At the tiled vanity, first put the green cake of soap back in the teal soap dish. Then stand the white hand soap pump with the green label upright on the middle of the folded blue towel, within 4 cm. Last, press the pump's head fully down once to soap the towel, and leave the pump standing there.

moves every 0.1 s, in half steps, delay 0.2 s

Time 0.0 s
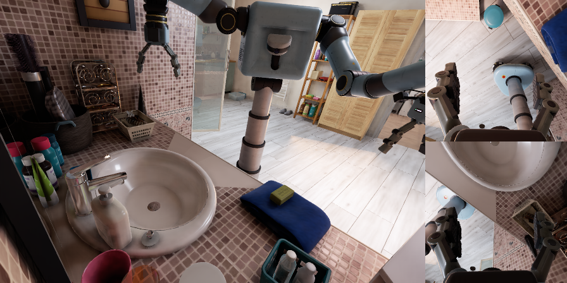C528 R458529423500600500400500500104e437450497 L637556361500600500400500500104e638525437

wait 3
R497504497497498499500
R493510494495496498500
R490512491492496497500
R489516490492496497500
R488520488492494497500 L501498502
R488524483490494498500
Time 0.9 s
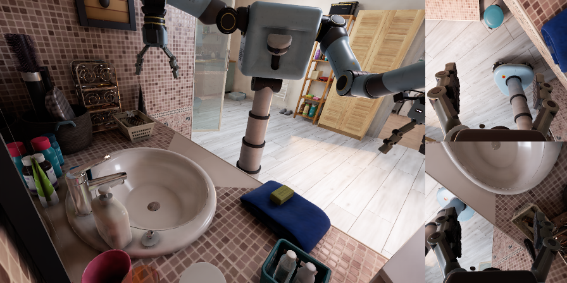C528 R457531422501600496400501498104e435456499 L637556361500600500400500500104e638525437

R489528481488494497500
R491532480487492495500
R493538475485492496500e493602514
R496542471485492496500e500608509
R503546468485492496500
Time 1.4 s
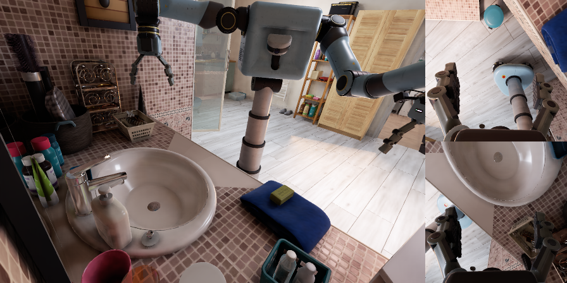C528 R454538417506599487400505491104e432473501 L638556361500600500400500500104e638525437

R509550465486492498500
R516554462483492497500
R524558461485492496500
R533558457485492496500
R545558454487490495500
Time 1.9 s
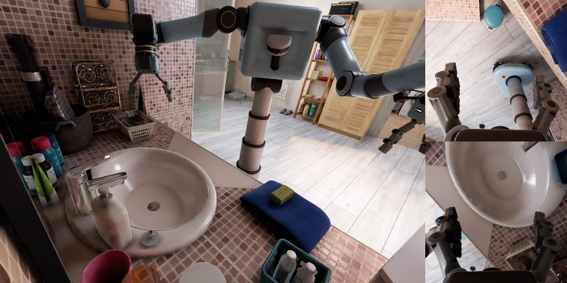C528 R455552408512596474402507483104e435503501 L638556361500600500400500500104e638525436

R555558451489490496500
R568558450489490496500
R581554451489488496500
R591548453491486495500
R602540453491486495500
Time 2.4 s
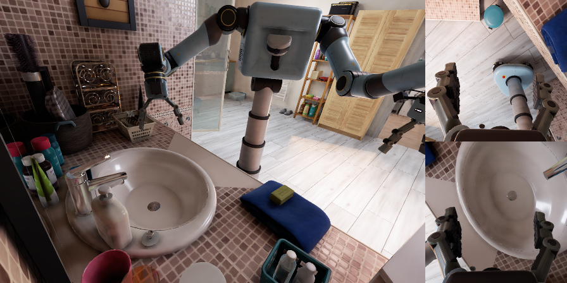C528 R470570394520591465405510471104e457538490 L637556361500600500400500500104e638525436

R609532454494486496500
R614524456494484496500
R618516461494482496500
R618510465494482496500
R618500470494482496500
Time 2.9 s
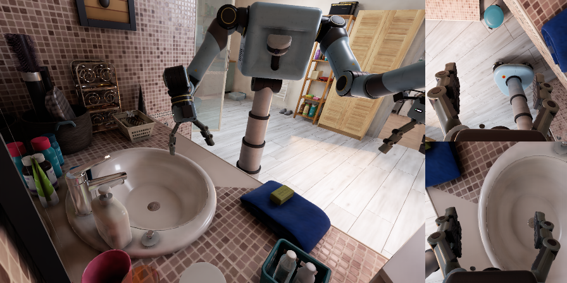C528 R496579382529588463410512458104e480551479 L638556361500600500400500500104e638525436

R616494475497484497500
R608488478497484497500
R600486484497484497500
R591484488497486499500
R579482491497486499500
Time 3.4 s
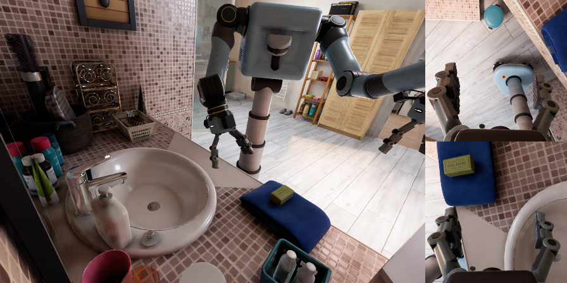C528 R527579373538586465419512443104e507554469 L638556361500600500400500500104e638525436

R567482494497488499500
R555484495497490499500
R540488497497494499500
R526492499499496498500
R512496501
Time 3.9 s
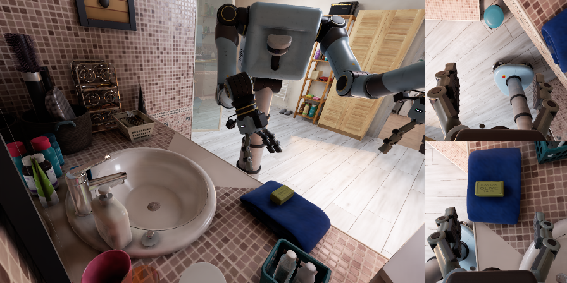C528 R548575370542585468426511433104e523552464 L638556361500600500400500500104e638525436

hold
hold
R500498500
hold
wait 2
R501496502
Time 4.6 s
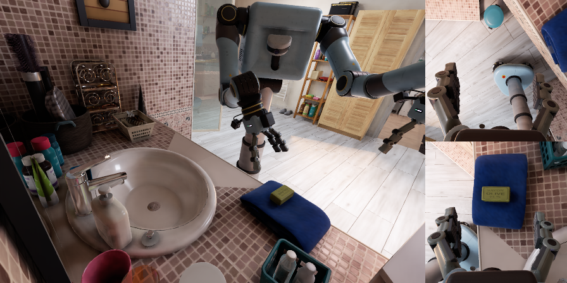C528 R551574370543584468427512432104e525552463 L638556361500600500400500500104e638525436

hold
hold
R498500501
R504506498
R512520492
R522536486497500499492
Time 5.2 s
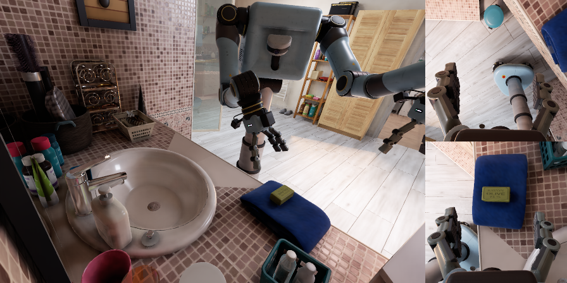C528 R551574370543584468427511432104e525552463 L638556361500600500400500500104e638525436

R531552477
R534558474497500499488
R531554477
R525548482
R520536487
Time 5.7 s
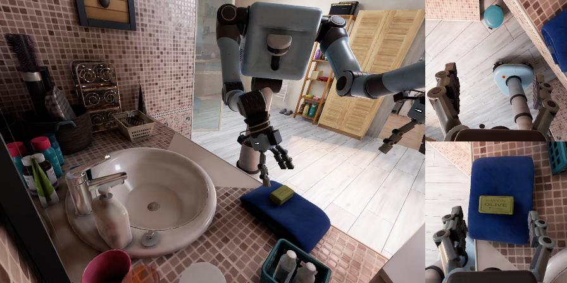C528 R560588364544584467428511432092e530550461 L638556361500600500400500500104e638525436

R516526491
R512520492
R506514495
hold
hold
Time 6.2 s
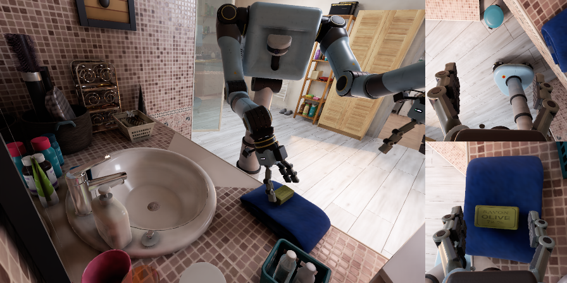C528 R564595361544583467428511432092e531548459 L638556361500600500400500500104e638525436

hold
hold
R500500500500502500466
hold
hold
hold
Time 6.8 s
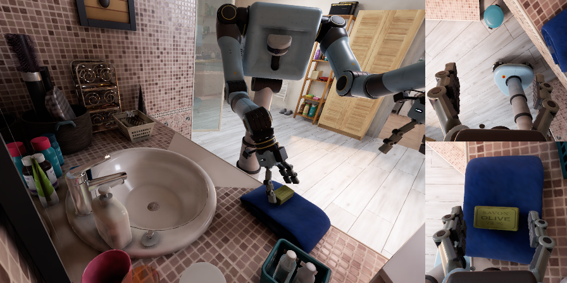C528 R564595361544583467427511432092e531548459 L638556361500600500400500500104e638525436

hold
hold
hold
hold
R497490499
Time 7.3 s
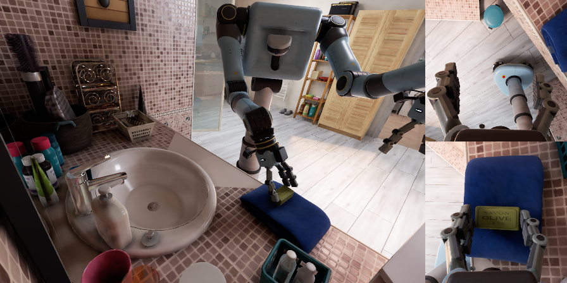C528 R564595361544583466427511432072e531548459 L638556361500600500400500500104e638525436

R490470498
R485454496
R484450494
R489460494
R495480498
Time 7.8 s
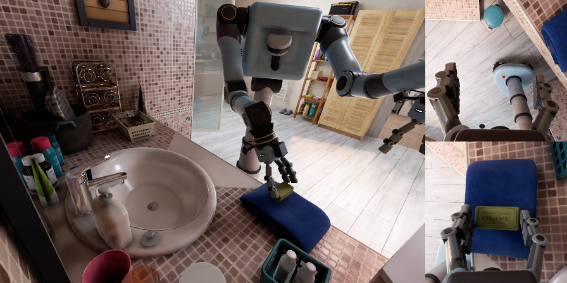C528 R562590360544583466427511433071e531548459 L638556361500600500400500500104e638525436

hold
hold
hold
R474492505498508501500
R446484506499516503500
R421480509501524502500
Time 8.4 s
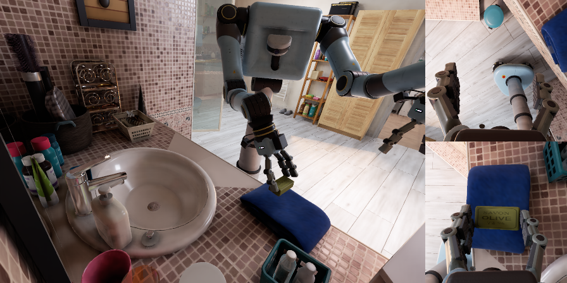C528 R560585359544583466427511432071e530547458 L638556361500600500400500500104e638525436

R406476511501530502500
R400476512499534503500
R400474512499534503500
R398472512501534502500
R398472512501534502500
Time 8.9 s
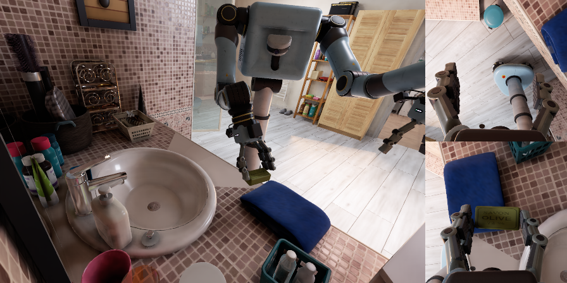C528 R539580362533584457413509452071e519552464 L638556361500600500400500500104e638525436

R397472511499534503500
R396472513500534504500
R397472515502534504500
R399474514501534502500
R399472514501532502500
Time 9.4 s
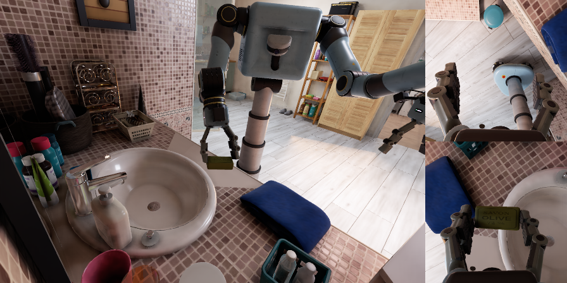C528 R508571366514584448401507485071e498553470 L638556361500600500400500500104e638525436

R400470516500532504500
R400472516500534504500
R400474516501534502500
R399474514501534502500
R399474514501534502500
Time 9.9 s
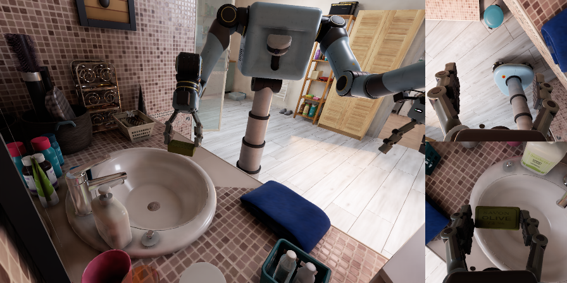C528 R483565370497585447401505513071e483549473 L638556361500600500400500500104e638525436

R400472516500534504500
R400472516500534504500
R401472518502534504500
R400472520501534502500
R399472519501534502500
